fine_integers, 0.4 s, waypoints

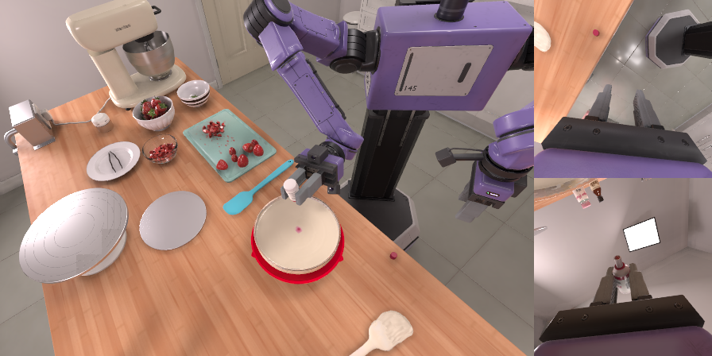R 564 -358 1138, 86 -49 13, 47 86 19, 25. L 517 -4 1065, 0 0 -100, -94 34 0, 40. Camera 883 -318 1593, -61 -17 -78, -15 98 -10
56425,-35847,113849,5028,13534,-2685,2463,51739,-351,106540,18042,-25701,-66,4020

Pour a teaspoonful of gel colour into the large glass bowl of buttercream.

56298,-36521,113579,6462,13486,-1209,1804,51711,-406,106569,18043,-25704,-63,4020
